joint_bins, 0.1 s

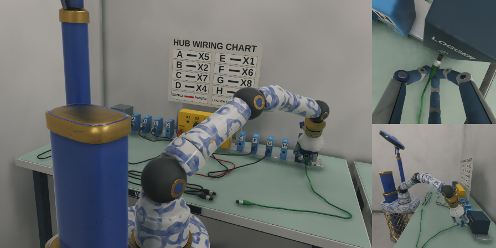R joints 13 57 -21 50 35 58 45, 734 -209 54, 39 7 -92, 15 -99 -2, 8, tips 0 -15 147, 6 9 144, -7 7 144. Torso joints 471. Base. Camera -491 -396 545, 81 50 -31, 54 -84 6

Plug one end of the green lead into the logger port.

128 129 128 126 128 129 129 0 128 128 128 128 128 128 128 128 128 128 128 128 128
